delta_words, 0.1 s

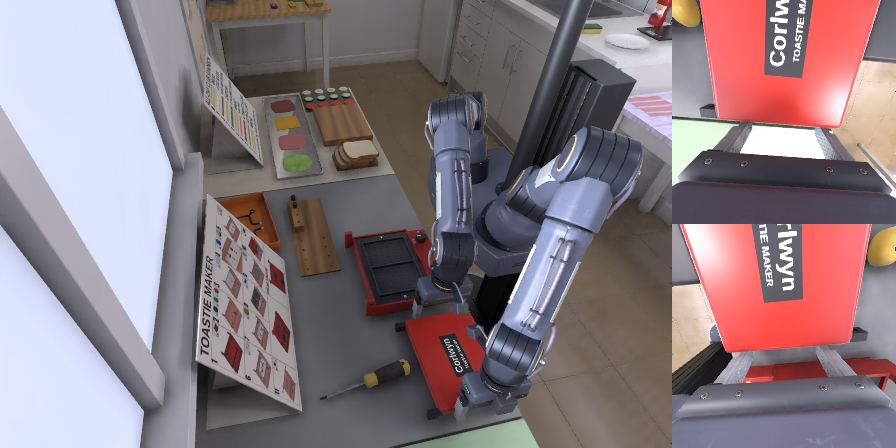R 232 839 580, -1 100 3, -98 0 -21, 90. L 283 832 347, 0 100 -3, 98 0 21, 90. Base. Camera 1691, -1 69 73, 100 1 0

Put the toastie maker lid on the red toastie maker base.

R right 4 up 12 near 11 tipnear 2 close 1 L left 3 up 6 away 12 tipaway 2 close 1 B500500500
